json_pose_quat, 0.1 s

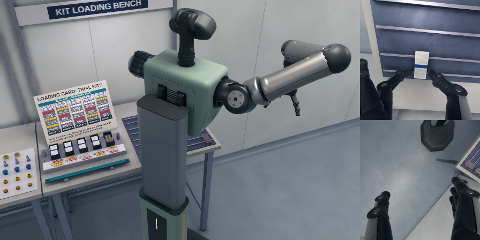R 412 -314 398, 0 0 -100, 0 100 0, 126, tips 0 -75 145, 23 74 147, 0 74 147, -23 74 147. L 556 400 53, 0 0 -100, -83 56 0, 32, tips 0 26 145, 23 -102 129, 0 -24 147, -23 -103 129. Base. Camera -956 -644 1312, 67 44 -60, 56 -83 1
{"right": {"position": [0.412, -0.314, 0.398], "rotation": [0.001, 0.000, -1.000, 0.000], "gripper": 0.126, "thumb": [0.000, -0.075, 0.145], "index": [0.023, 0.074, 0.147], "middle": [0.000, 0.074, 0.147], "ring": [-0.023, 0.074, 0.147]}, "left": {"position": [0.556, 0.400, 0.053], "rotation": [0.001, -0.468, 0.884, -0.001], "gripper": 0.032, "thumb": [0.000, 0.026, 0.145], "index": [0.023, -0.102, 0.129], "middle": [0.000, -0.024, 0.147], "ring": [-0.023, -0.103, 0.129]}, "base": [0.000, 0.000, 0.000]}

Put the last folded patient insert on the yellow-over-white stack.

{"right": {"position": [0.412, -0.314, 0.399], "rotation": [0.000, 0.000, -1.000, 0.000]}, "left": {"position": [0.556, 0.400, 0.037], "thumb": [0.000, 0.025, 0.145]}}
